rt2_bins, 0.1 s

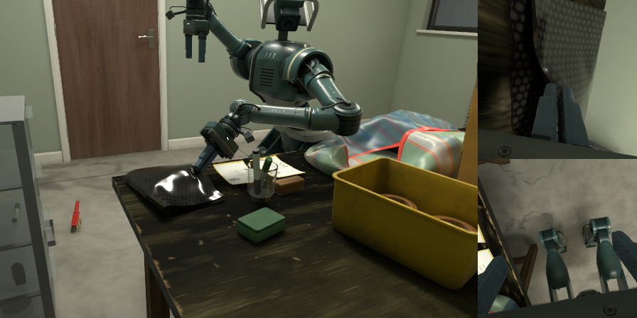R 415 41 314, 0 0 -100, 0 -100 0, 110. L 539 403 62, 74 31 -60, 64 -2 77, 4. Camera 905 1284 450, -45 -82 -36, -88 46 5

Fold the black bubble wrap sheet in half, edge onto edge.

0 128 128 128 128 128 128 0 126 126 125 128 126 130 254
